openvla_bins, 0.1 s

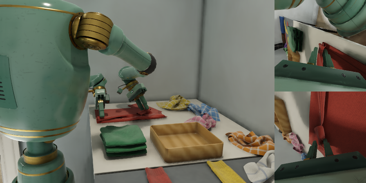R 39 88 1278, 45 85 -26, -54 49 68, 22. L -167 117 1176, 17 82 -55, -15 58 80, 19. Base. Camera 1222, 1 -97 -24

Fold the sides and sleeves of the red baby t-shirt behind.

126 127 129 128 128 128 52 128 127 130 128 128 128 45 128 128 128
